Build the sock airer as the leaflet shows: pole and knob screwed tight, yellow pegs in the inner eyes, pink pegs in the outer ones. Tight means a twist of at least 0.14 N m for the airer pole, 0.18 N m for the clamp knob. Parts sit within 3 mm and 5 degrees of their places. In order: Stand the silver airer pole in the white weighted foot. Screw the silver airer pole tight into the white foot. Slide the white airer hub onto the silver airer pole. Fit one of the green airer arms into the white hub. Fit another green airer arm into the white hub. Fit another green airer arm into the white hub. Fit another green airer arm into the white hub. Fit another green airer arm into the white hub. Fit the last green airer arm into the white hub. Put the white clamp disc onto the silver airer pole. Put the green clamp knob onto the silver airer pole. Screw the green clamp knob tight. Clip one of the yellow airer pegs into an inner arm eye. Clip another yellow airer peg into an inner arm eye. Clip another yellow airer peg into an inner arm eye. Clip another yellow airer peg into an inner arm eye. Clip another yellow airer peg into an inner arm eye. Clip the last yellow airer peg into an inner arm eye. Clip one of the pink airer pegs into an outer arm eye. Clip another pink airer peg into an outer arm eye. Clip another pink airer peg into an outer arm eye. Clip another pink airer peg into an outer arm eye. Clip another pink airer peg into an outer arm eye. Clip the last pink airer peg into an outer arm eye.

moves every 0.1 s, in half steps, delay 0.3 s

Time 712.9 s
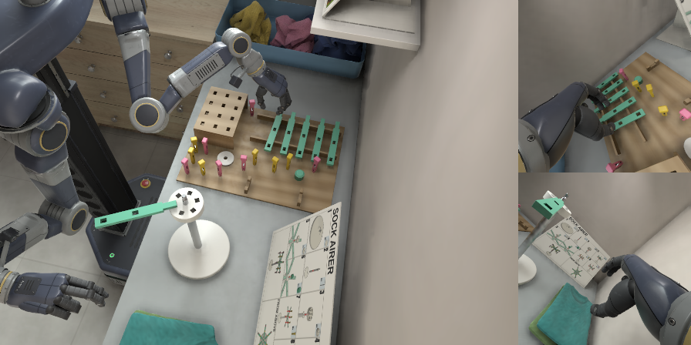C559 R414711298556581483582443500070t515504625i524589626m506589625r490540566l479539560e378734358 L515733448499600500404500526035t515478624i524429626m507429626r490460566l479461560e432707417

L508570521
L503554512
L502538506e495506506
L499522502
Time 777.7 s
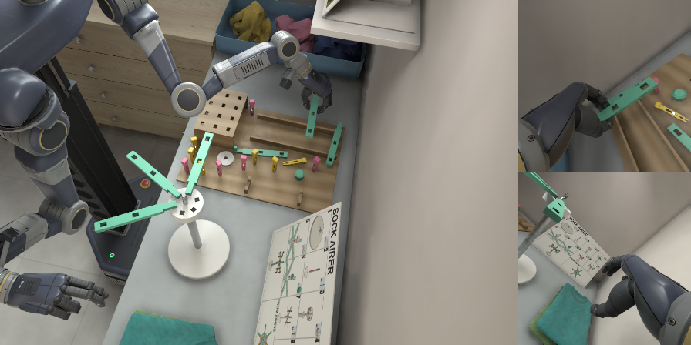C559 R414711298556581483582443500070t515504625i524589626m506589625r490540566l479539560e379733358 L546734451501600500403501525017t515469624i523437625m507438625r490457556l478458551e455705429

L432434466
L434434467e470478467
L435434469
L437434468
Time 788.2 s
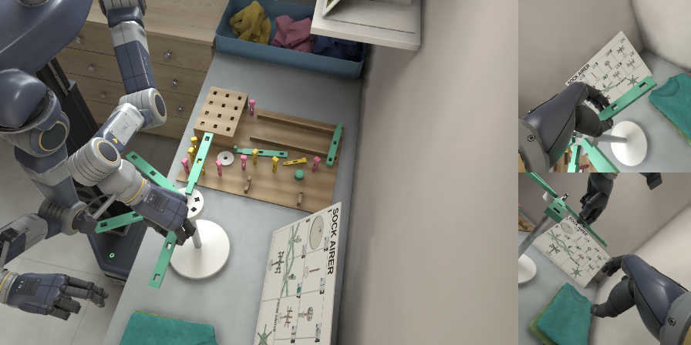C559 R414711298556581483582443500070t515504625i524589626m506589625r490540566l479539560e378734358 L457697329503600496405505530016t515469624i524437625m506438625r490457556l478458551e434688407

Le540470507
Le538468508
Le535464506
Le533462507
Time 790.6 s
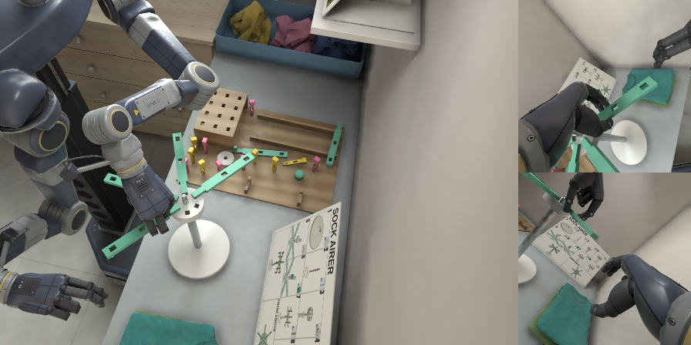C559 R414711298556581483582443500070t515504625i524589626m506589625r490540566l479539560e378734358 L445697337500600495442504581016t514469624i523437625m506438625r490457556l478458551e464683422

L492502521500526500500
L492502521500526500500
L494502521501524502500
L494502523500526500500e514504521
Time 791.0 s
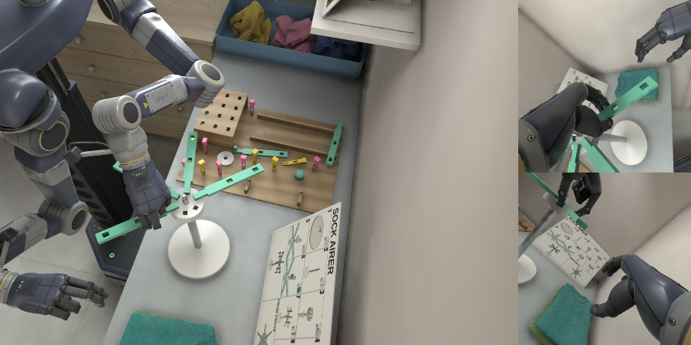C559 R414711298556581483582443500070t515504625i524589626m506589625r490540566l479539560e378734358 L443697340499600495459504591016t514469624i523437625m506438625r490457556l478458551e467686426

L496502522500526500500
L496502522500526500500
L497502520500526500500
L499502519500524500500
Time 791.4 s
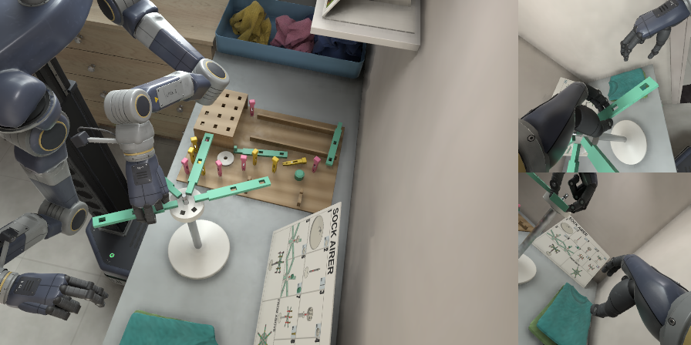C559 R414711298556581483582443500070t515504625i524589626m506589625r490540566l479539560e378734358 L441697344498600495478504597016t514469624i523437625m506438625r490457556l478458551e470688431

L499504519500522500500
L499504517500522500500
L500502515500520500500
L500502515501516502500
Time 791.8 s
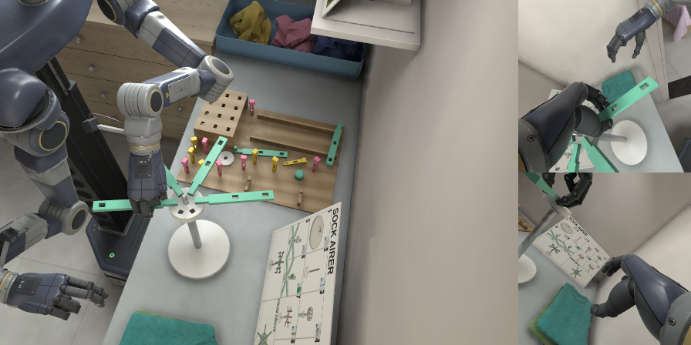C559 R414711298556581483582443500070t515504625i524589626m506589625r490540566l479539560e379734358 L441697348497600496497504600016t514469624i523437625m506438625r490457556l478458551e472690435

L500502515501516502500
L500502515500516500500
L502500514500516500500
L502500514500516500500
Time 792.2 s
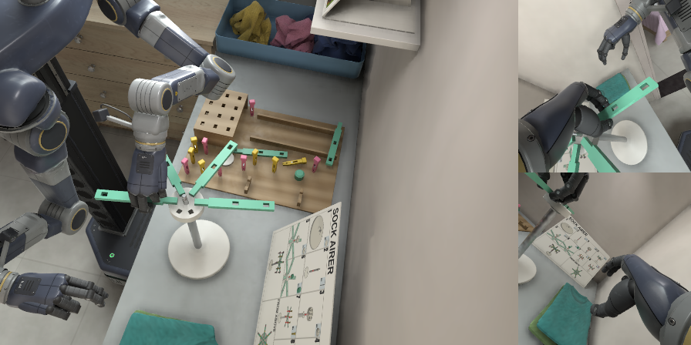C559 R414711298556581483582443500070t515504625i524589626m506589625r490540566l479539560e379734358 L441697351496600496512504599016t514469624i523437625m506438625r490457556l478458551e473691438

L502502514500516500500
L502502514500516500500
L502502514500516500500t503478492
L502502514500514500500
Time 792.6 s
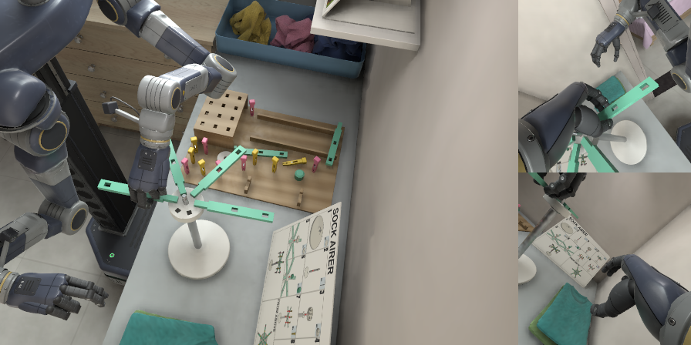C559 R414711298556581483582443500070t515504625i524589626m506589625r490540566l479539560e379734358 L441697354496600497524504597016t514469624i523437625m506438625r490457556l478458551e474692439

L502502514500514500500
L502502514500516500500
L503502512500516500500e507496508
L503502512500516500500
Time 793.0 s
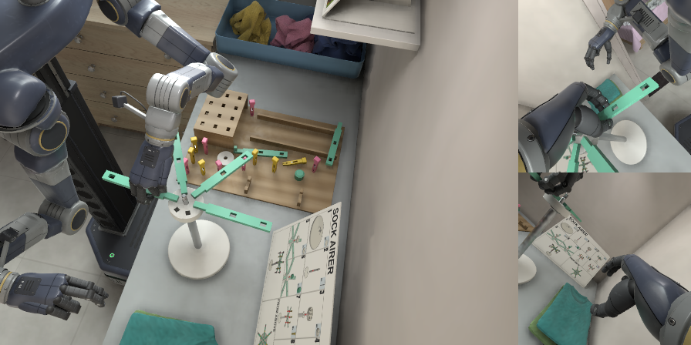C559 R414711298556581483582443500070t515504625i524589626m506589625r490540566l479539560e379734358 L442697357496600497535504593016t514469624i523437625m506438625r490457556l478458551e475693441

L504500513500516500500
L504500513500516500500
L503502512500514500500
L503502512500514500500
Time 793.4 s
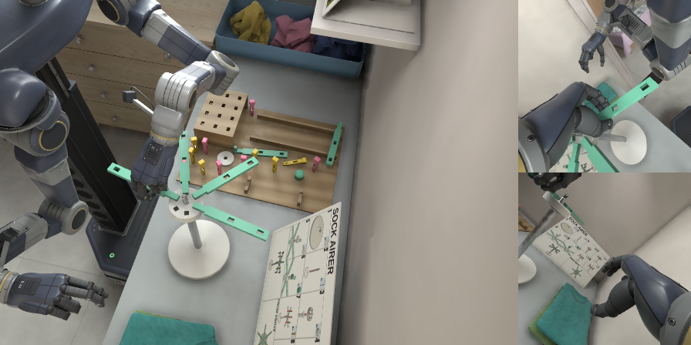C559 R414711298556581483582443500070t515504625i524589626m506589625r490540566l479539560e379734358 L443697359496600498546504588016t514469624i523437625m506438625r490457556l478458551e476692442

L506502513500516500500
L506502513500516500500
L506502513500516500500
L506502513500516500500
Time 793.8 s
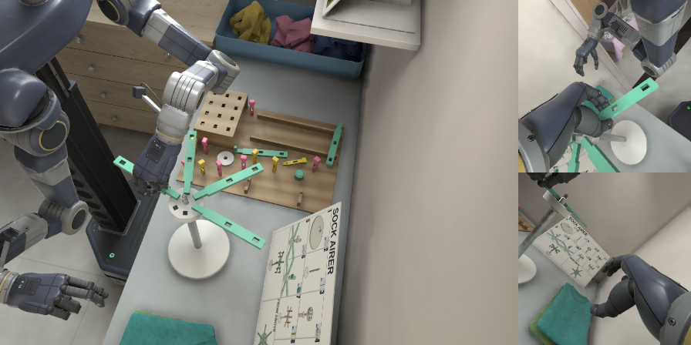C559 R414711298556581483582443500070t515504625i524589626m506589625r490540566l479539560e379734358 L444697361495600498556504583016t514469624i523437625m506438625r490457556l478458551e476692443

L505502511500514500500
L505502509500512500500
L505502509500510500500
L502502508500508500500
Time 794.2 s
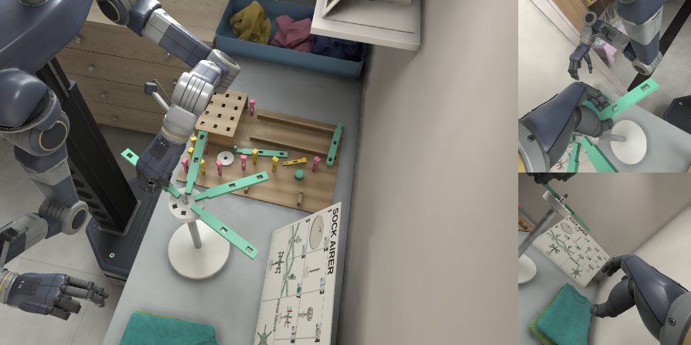C559 R414711298556581483582443500070t515504625i524589626m506589625r490540566l479539560e379734358 L445697364495600499566504575016t514469624i523437625m506438625r490457556l478458551e476692443

L502502506502506499500
hold
L499504502500500500500
hold
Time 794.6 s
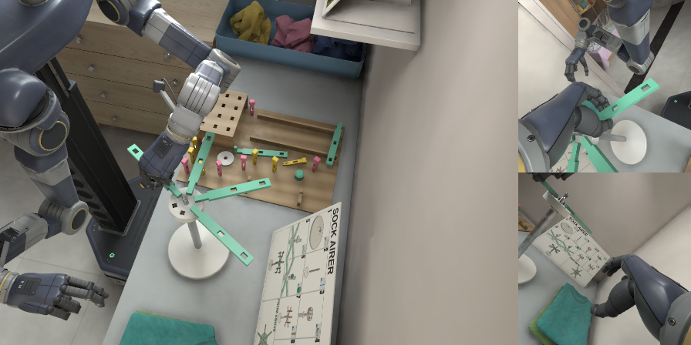C559 R414711298556581483582443500070t515504625i524589626m506589625r490540566l479539560e379734358 L447697365495600499572504569016t514469624i523437625m506438625r490457556l478458551e476691443

hold
hold
hold
L497504503
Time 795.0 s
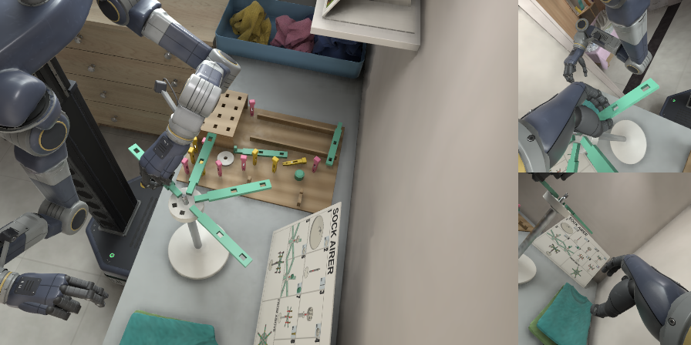C559 R414711298556581483582443500070t515504625i524589626m506589625r490540566l479539560e379734358 L447697365495600500573504568016t514469624i523437625m506438625r490457556l478458551e476691443

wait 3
Lt502486496i499506498m500507497
Lt500498500i500501500m500501500
Lt500501500i500499500m500499500
Lt500502500i500498500m500498500
Lt500503500i500496500m500496500
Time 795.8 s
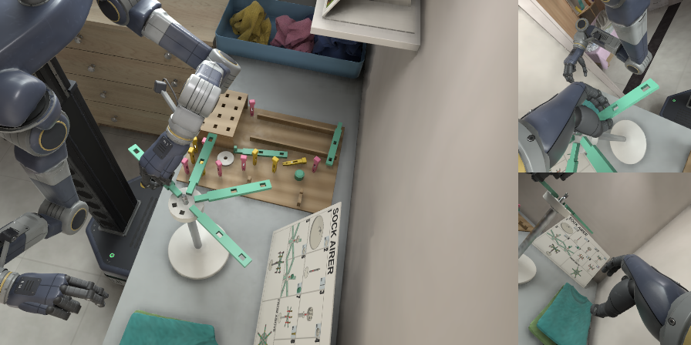C559 R414711298556581483582443500070t515504625i524589626m506589625r490540566l479539560e379734358 L447697365495600500573504568016t514469624i523437625m506438625r490457556l478458551e476691443

Lt501506500i500494500m500493500r500501501l500501501
Li500494500r500501502
Li500498500r500502506l500501504
Li501500500r500501504
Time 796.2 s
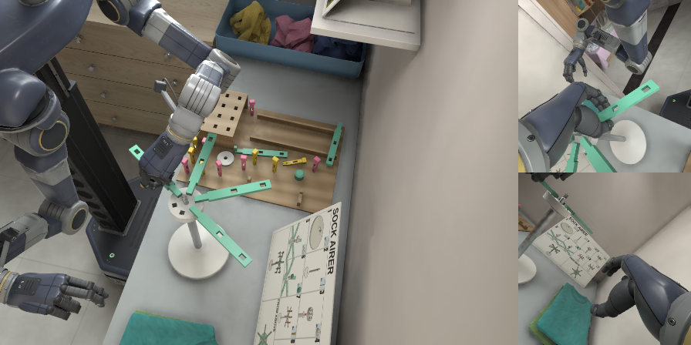C559 R414711298556581483582443500070t515504625i524589626m506589625r490540566l479539560e379734358 L447697365495600500573504568022t514472625i523435625m506435626r490457556l478458551e476691443

Li501500500r500503504l501501506
Lr500501505l500500503
Ll500500503
Lt500499500r500499503l500500502
